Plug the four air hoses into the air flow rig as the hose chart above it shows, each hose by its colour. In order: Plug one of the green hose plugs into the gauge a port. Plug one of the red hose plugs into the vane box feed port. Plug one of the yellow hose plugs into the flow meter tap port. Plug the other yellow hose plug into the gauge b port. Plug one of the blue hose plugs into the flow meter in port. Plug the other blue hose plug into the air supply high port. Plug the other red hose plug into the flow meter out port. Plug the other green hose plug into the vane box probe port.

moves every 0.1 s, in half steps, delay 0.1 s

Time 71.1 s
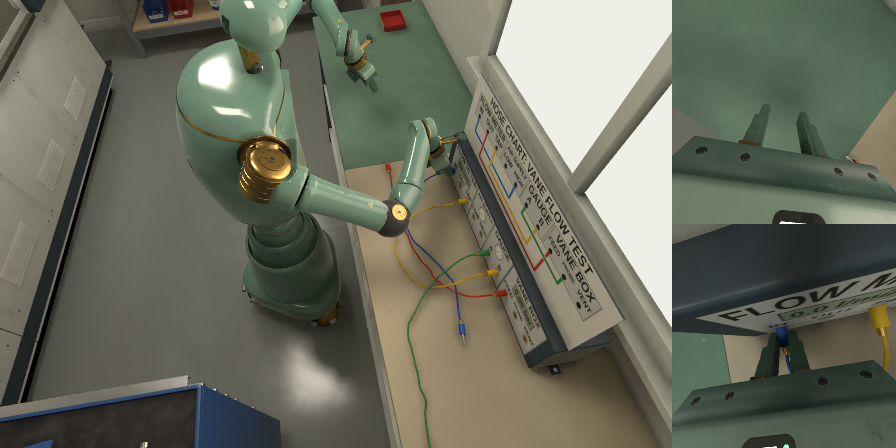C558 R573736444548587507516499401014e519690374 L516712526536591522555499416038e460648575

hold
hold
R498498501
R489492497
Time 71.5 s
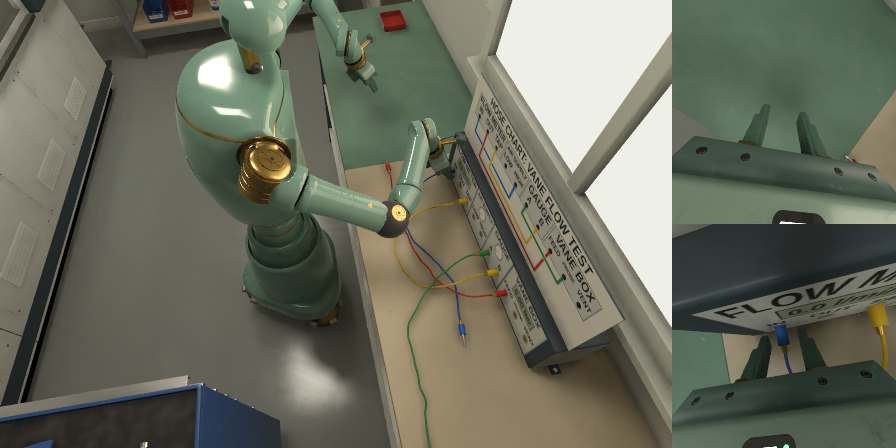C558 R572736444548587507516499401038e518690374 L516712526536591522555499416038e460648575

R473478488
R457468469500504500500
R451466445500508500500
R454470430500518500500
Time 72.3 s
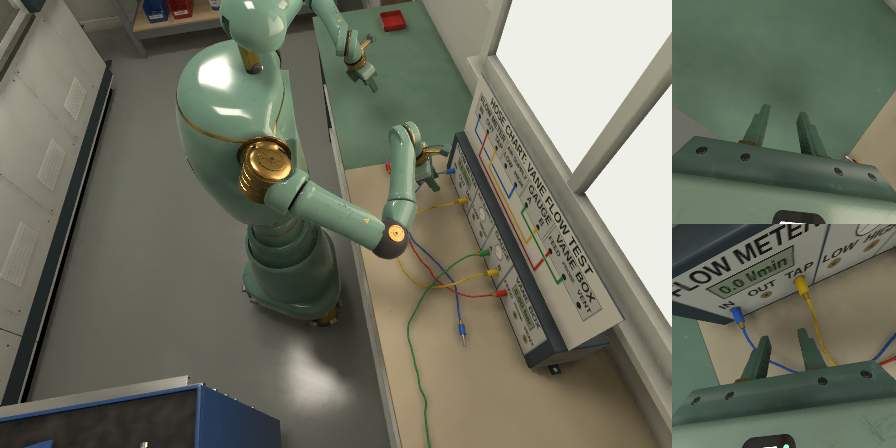C558 R558726424549587497494500400038e516687358 L516712526536591522555499416038e460648575

R475490406498538501500
R477492403498538501500
R480494399500538500500
R482496395500538500500
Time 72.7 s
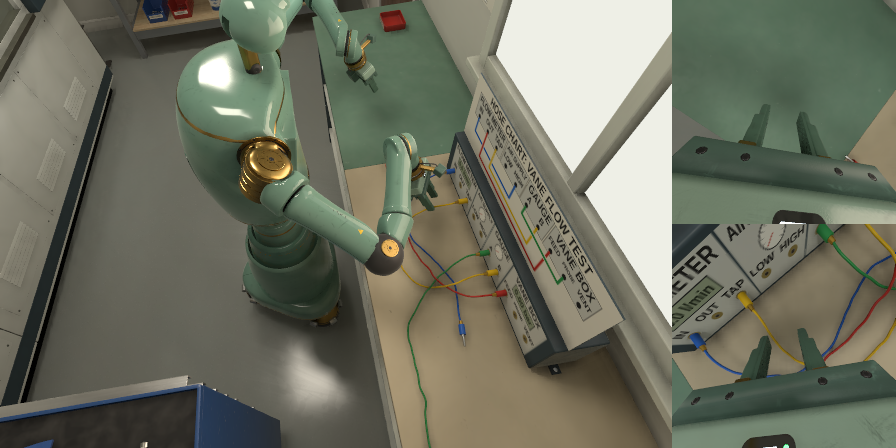C558 R552724404546587484467500405038e512682346 L516712526536591522555499416038e460648575

R485498392499538503500
R487500391499538503500
R489502391498540501500
R490504393498538501500
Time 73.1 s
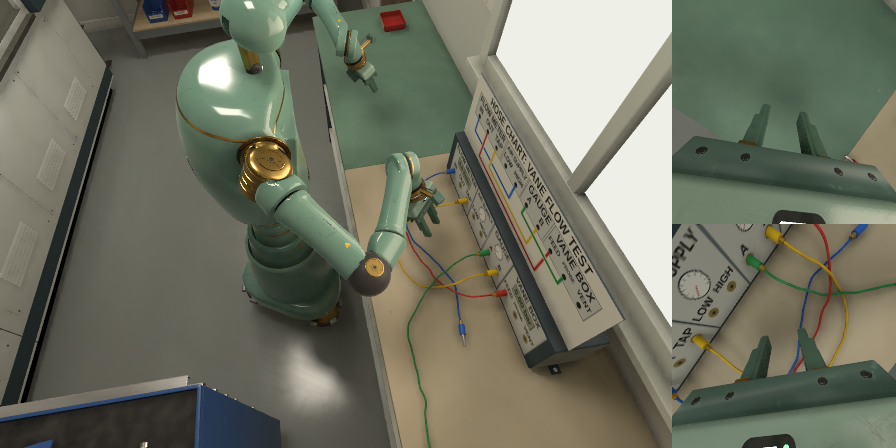C558 R549724382539588472443500418038e504677332 L516712526536591522555499416038e460648575

R493504394500538500500
R494506396500538500500
R496508399500538500500
R501510403498536501500
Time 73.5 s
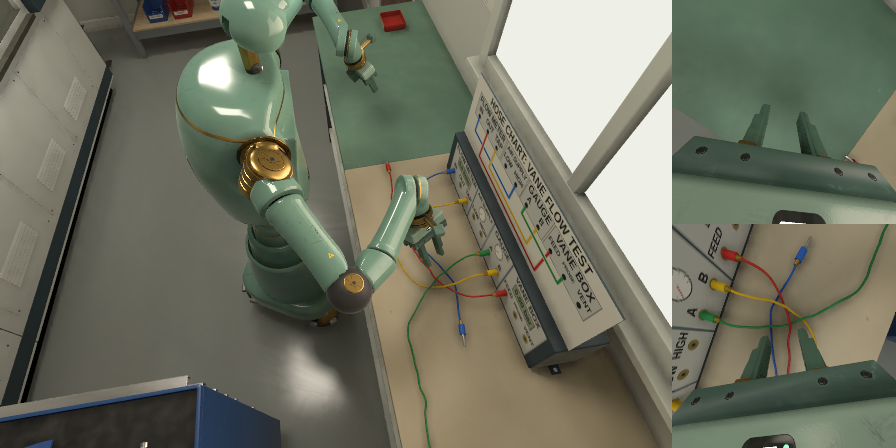C558 R547726360530588462422500437038e494673322 L516712526536591522555499416038e460648575

R503512407498536501500
R506514414500536500500
R509512419500538500500
R511512425499538498500
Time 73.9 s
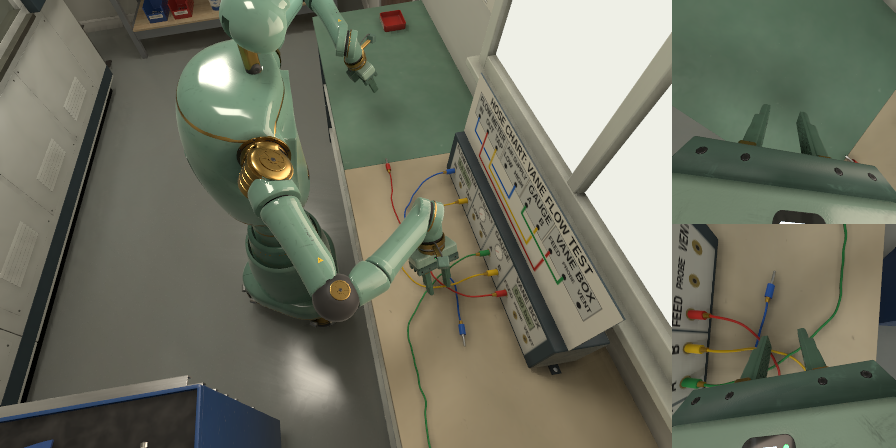C558 R549729339516588455407499464038e487670316 L516712526536591522555499416038e460648575

R514514435499536498500
R518516442500536500500
R521518452500536500500
R527518462499532498500
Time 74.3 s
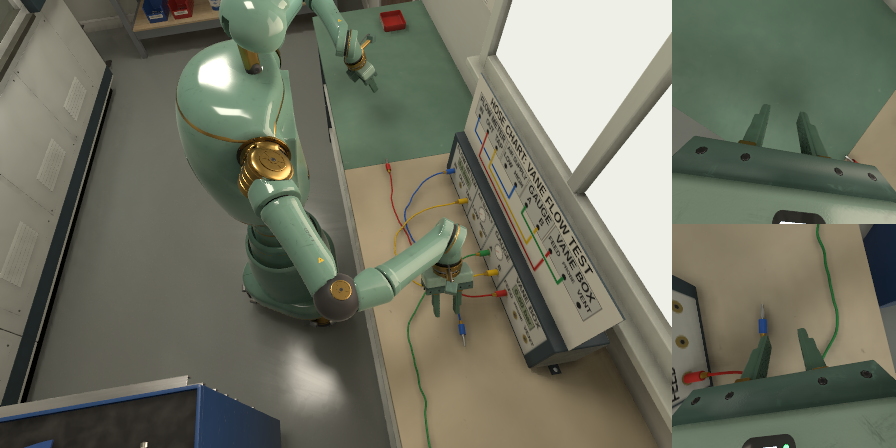C558 R552732327505588452401499488038e488670317 L516712526536591522555499416038e460648575

R531518473499526498500
R532516484500516500500
R530514492500506500500
R522510499
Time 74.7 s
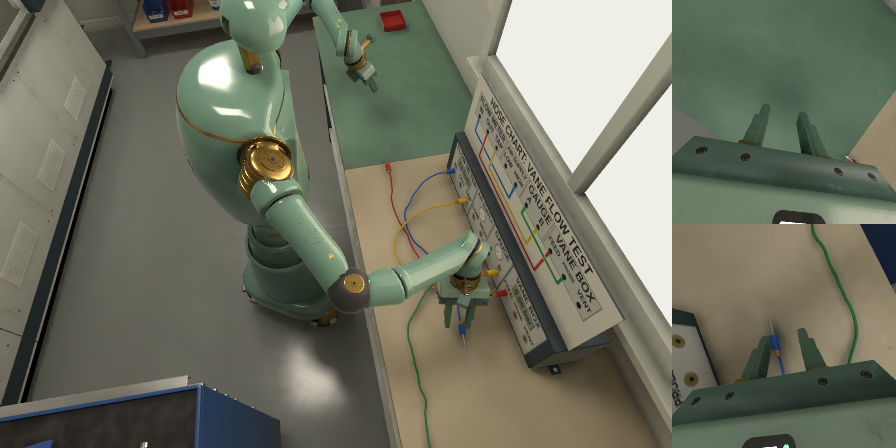C558 R559736322497588452400499505038e495674323 L516712526536591522555499416038e460648575

R513504502
R505500502
hold
hold
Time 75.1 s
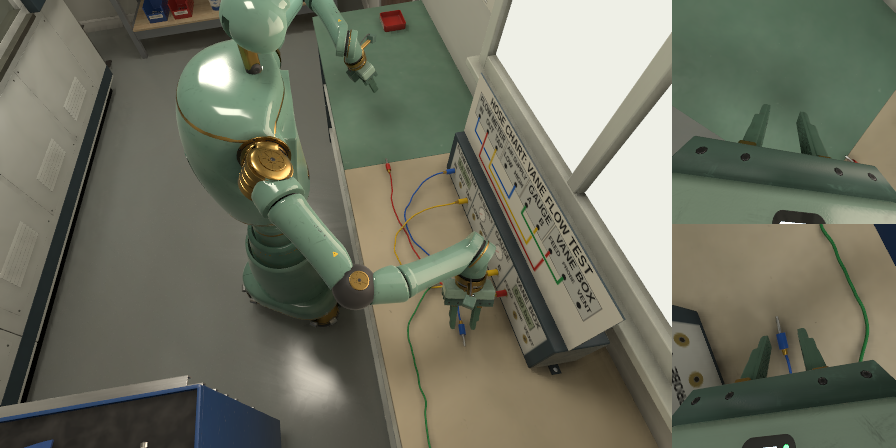C558 R561737322497588452400499504038e496675324 L516712526536591522555499416038e460648575

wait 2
Re495520503
Re492536507
Re492540509
Re492538511
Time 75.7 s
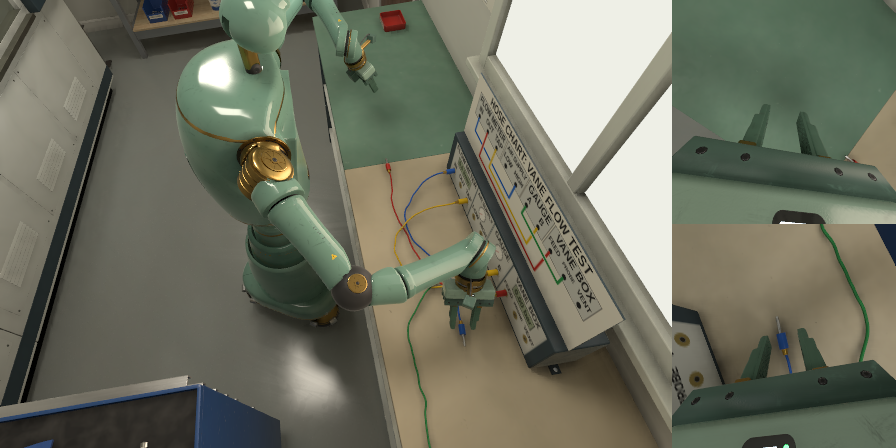C558 R561737322497588452400499504038e495681325 L516712526536591522555499416038e460648575

Re493538513
Re494540515
Re495542519
Re496542521
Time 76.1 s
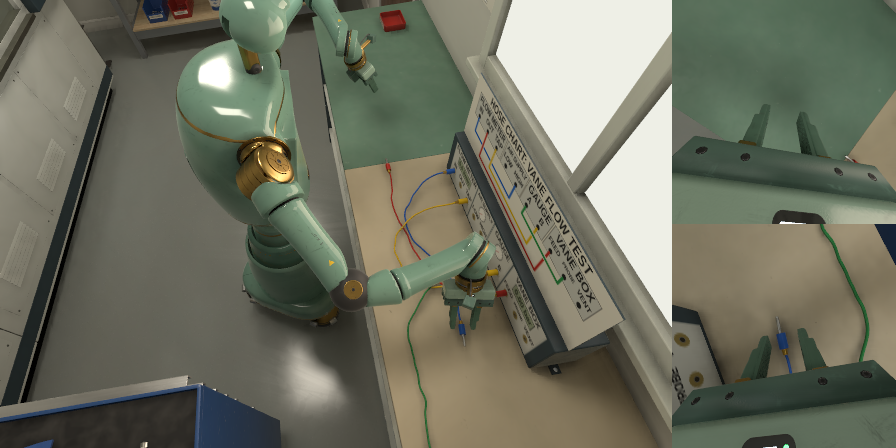C558 R561737322497588452400499504038e494689328 L516712526536591522555499416038e460648575

hold
hold
hold
R505522504497498499500
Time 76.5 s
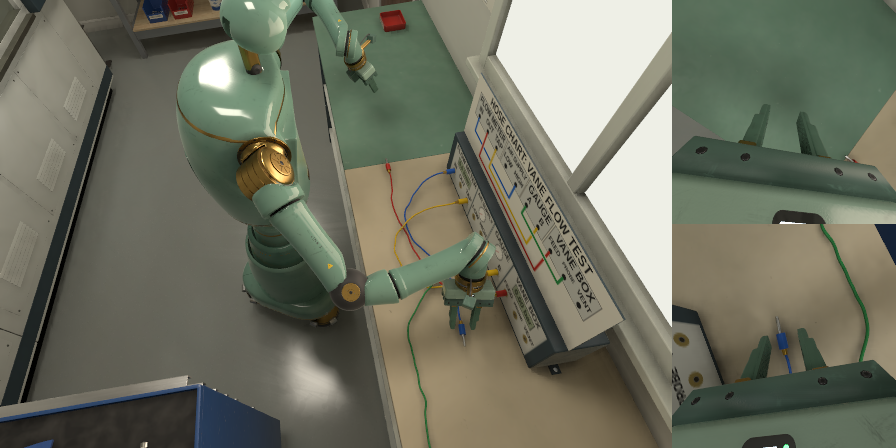C558 R561737322497588452400499504038e493692330 L516712526536591522555499416038e460648575

R511544508497494499500
R507544505
R503532501
R500516500
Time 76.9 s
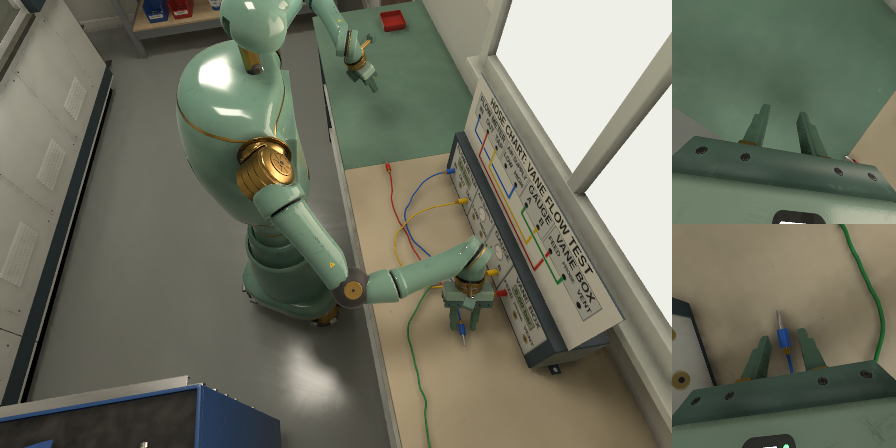C558 R562744322498587451400499502038e494695332 L516712526536591522555499416038e460648575

hold
hold
R498500501500500500462
hold
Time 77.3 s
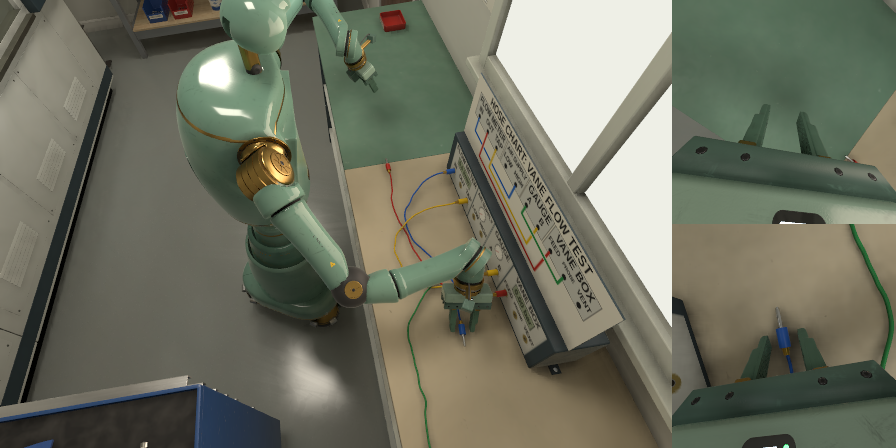C558 R562746323499587451400499501038e494695333 L516712526536591522555499416038e460648575

hold
hold
R500496500500498500500
R497484502500494500500
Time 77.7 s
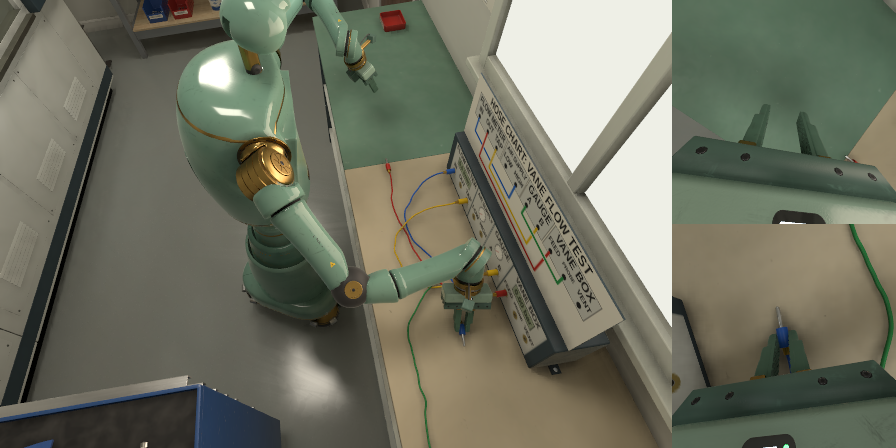C558 R562746323499587451400499501014e494695333 L516712526536591522555499416038e460648575

R492470507500488500500
R493468516500476500500
R496472521500466500500
R497476527500462500500
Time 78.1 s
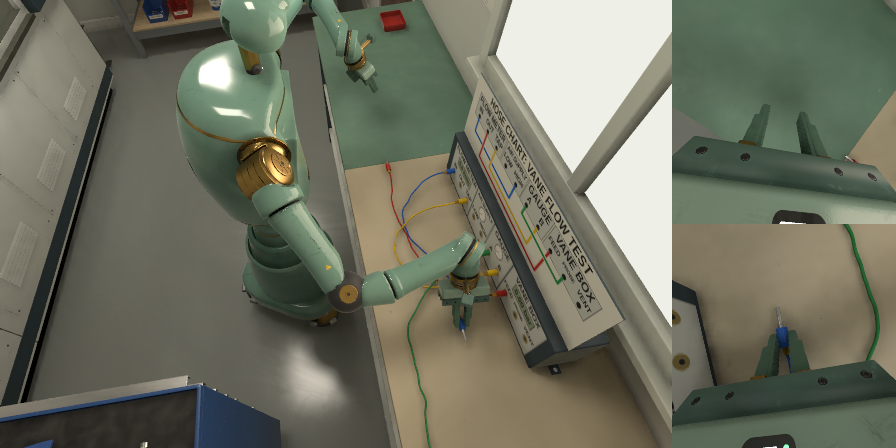C558 R561741325506587451401500488014e491694329 L516712526536591522555499416038e460648575

R497476531501462502500
R497478536501462502500
R498480540502462499500
R498484545502462499500
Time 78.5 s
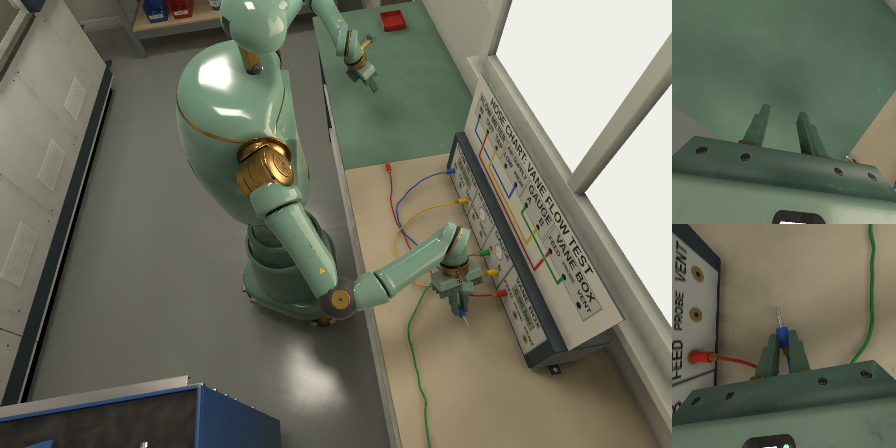C558 R561736332519587455408499460014e487692325 L516712526536591522555499416038e460648575

R495486549501462502500
R497486552501462502500
R499488556500460500500
R499490556500460500500
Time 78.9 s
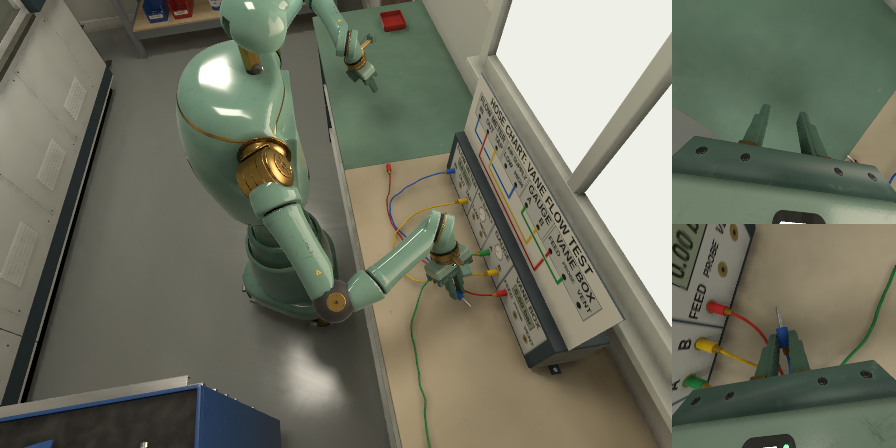C558 R560733344533587463426499432014e484690323 L516712526536591522555499416038e460648575

R500492557500462500500
R501494559500462500500
R503494558500462500500
R503496558503460501500
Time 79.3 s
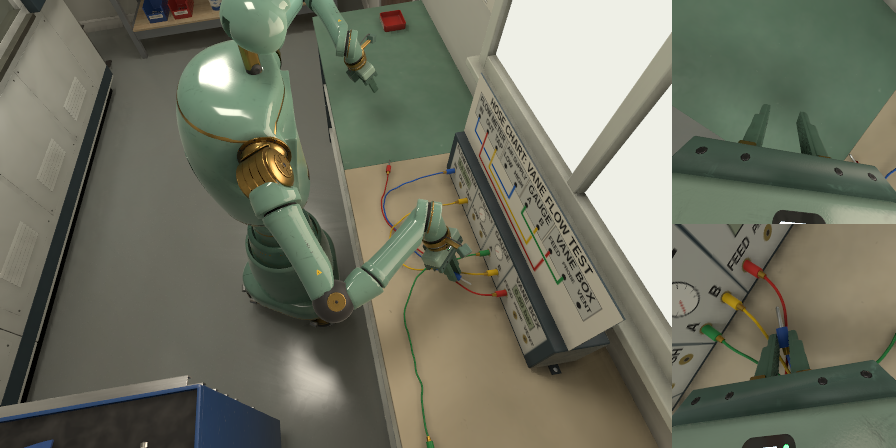C558 R561731354541587472446499416014e484691323 L516712526536591522555499416038e460648575

R503498558503460501500
R505500557500460500500
R506500556500462500500
R507502553500462500500
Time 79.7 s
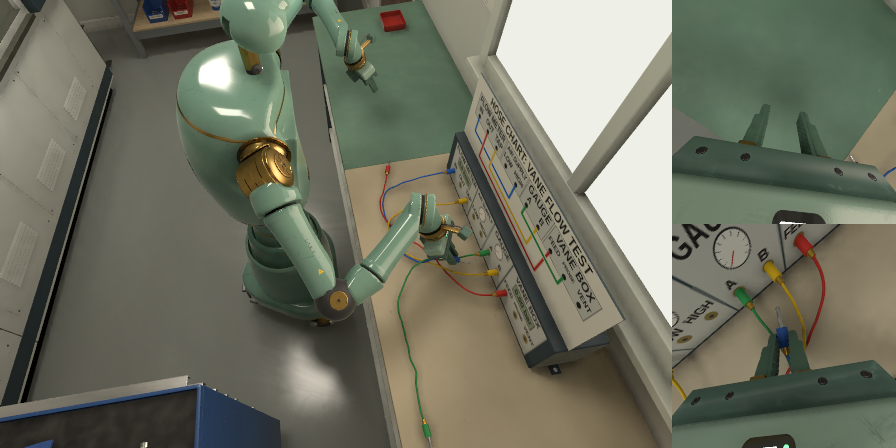C558 R562731366547587485473499404014e485692324 L516712526536591522555499416038e460648575

R510504550502462499500
R510504547502460499500
R512506541500462500500
R514508538500468500500
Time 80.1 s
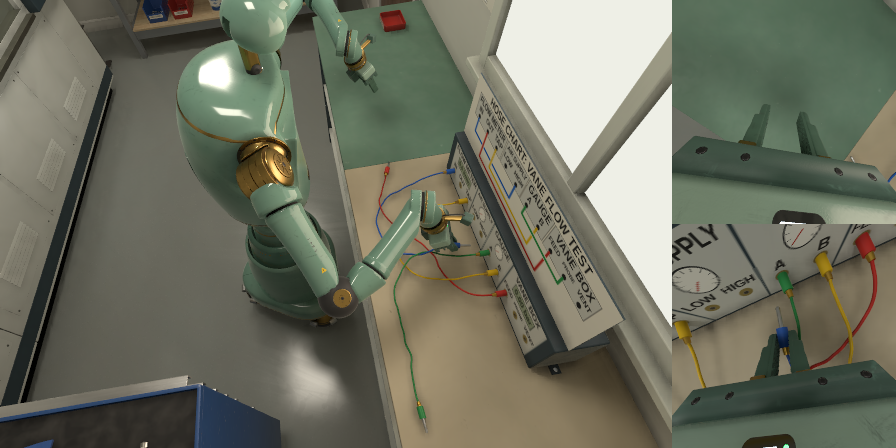C558 R565732376549587500501499400014e487694327 L516712526536591522555499416038e460648575

R519510533500476500500
R521510525500486500500
R523510517
R515506510
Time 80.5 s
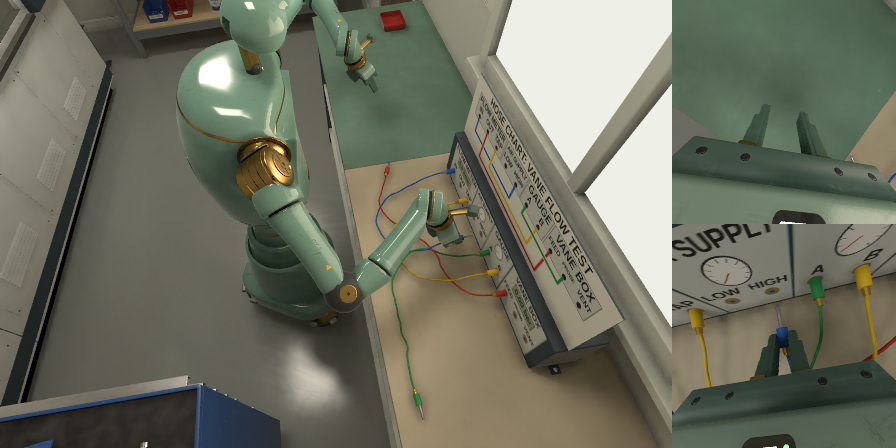C558 R569735383548588507516498401014e490697330 L516712526536591522555499416038e460648575

R506504503
R502500499502500499500
R499500498
hold
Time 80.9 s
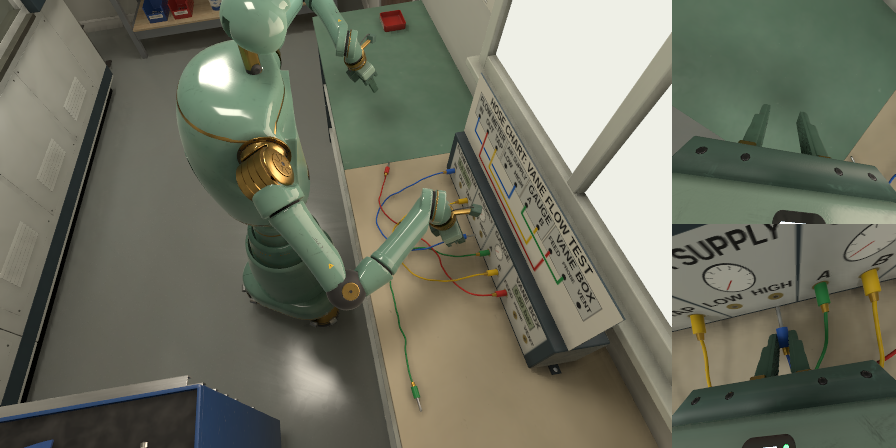C558 R571736383548587507516499401014e491698332 L516712526536591522555499416038e460648575

hold
hold
hold
R508498502
R518496504
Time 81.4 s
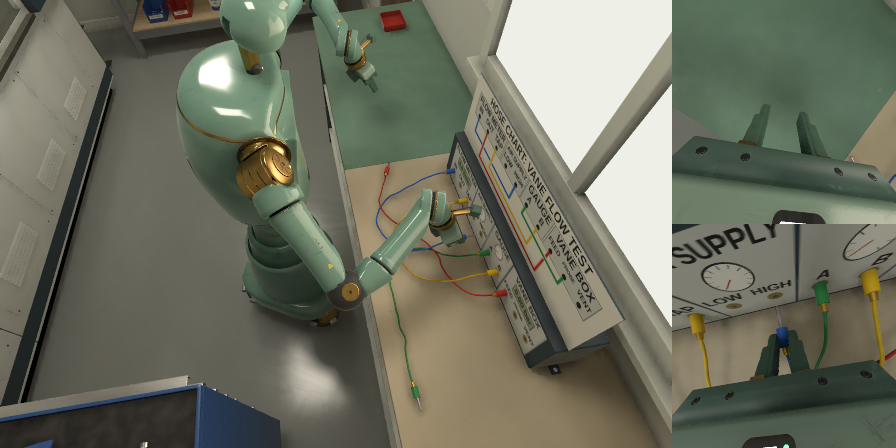C558 R571736383548587507516499401014e491698332 L516712526536591522555499416038e460648575

R524496505
R524496505
R525500504
R531498506
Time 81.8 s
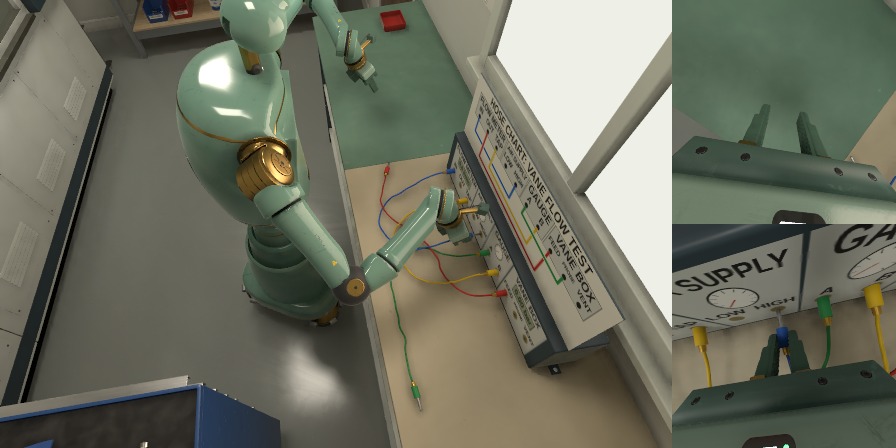C558 R577735384548587507516499401014e495698336 L516712526536591522555499416038e460648575

R532498505
R532498505
R530498504
R525498504
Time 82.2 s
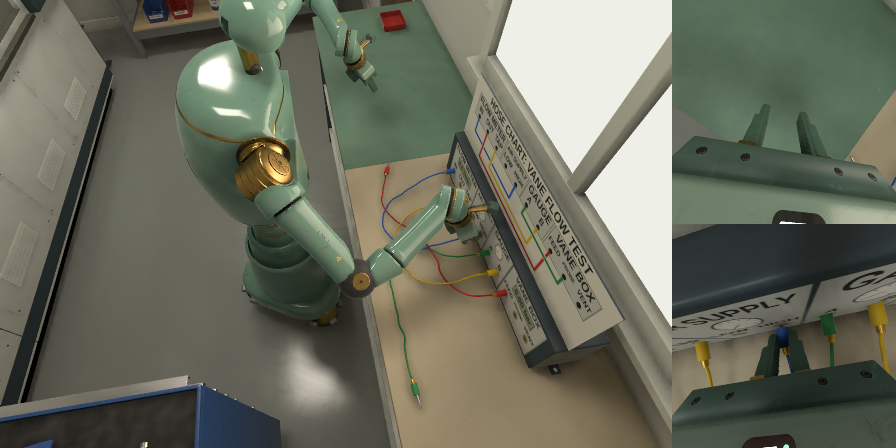C558 R581735385547588507516499401014e497698339 L515712526536591522555499416038e460648575

R515498503
R510498501
R502498499
R493498499
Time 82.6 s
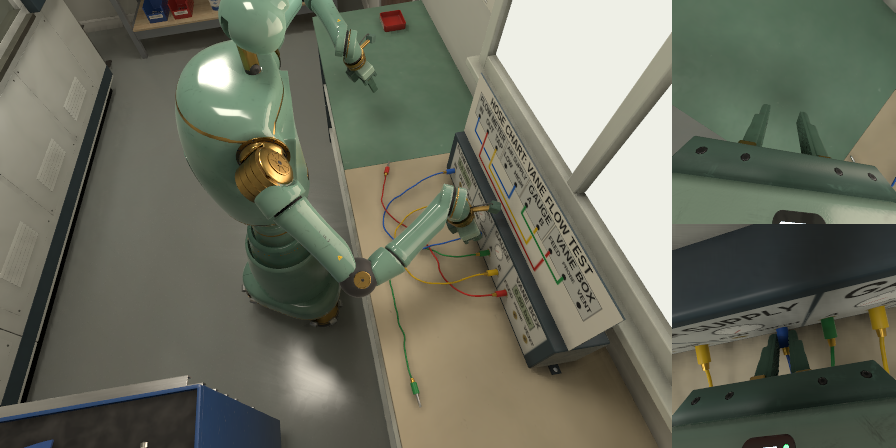C558 R582735385547588507516499401014e498698340 L515712526536591522555499416038e460648575

hold
R494498501
hold
hold
R497498499500500500500
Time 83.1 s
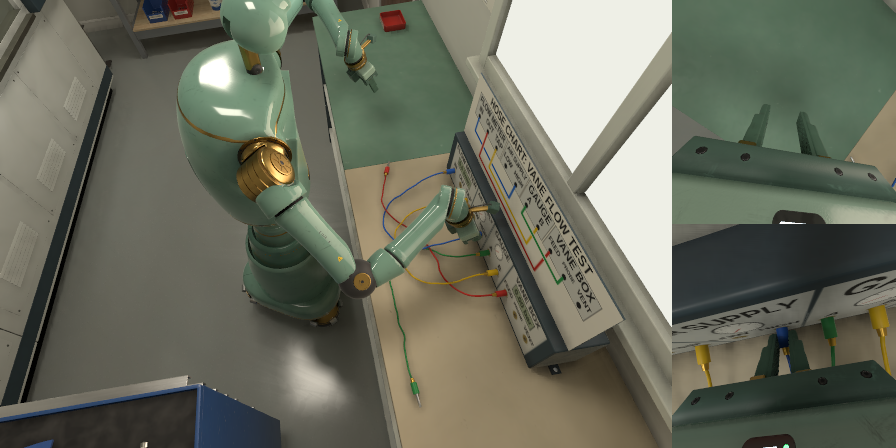C558 R582736385548587507516499401014e497698339 L516712526535591522555499417038e460648575

hold
R497498499
hold
R499498498
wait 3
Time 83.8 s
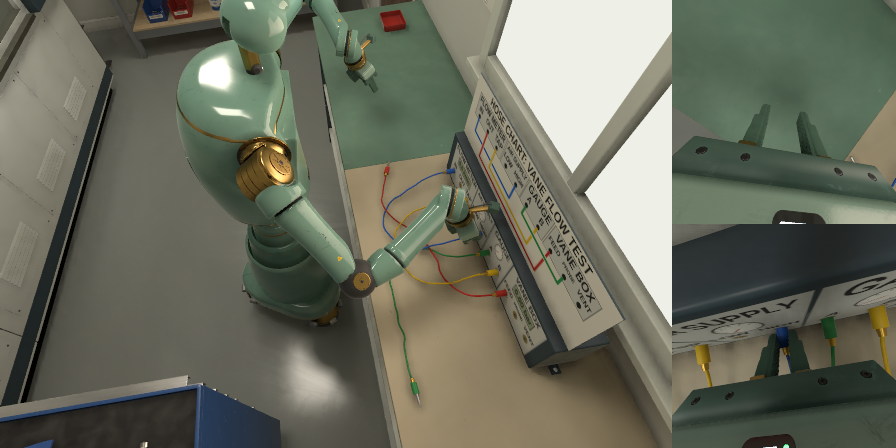C558 R582736385548587507516499401014e497698339 L516712526536591522555499416038e460648575

R499498498500500500524
hold
hold
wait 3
R498500501
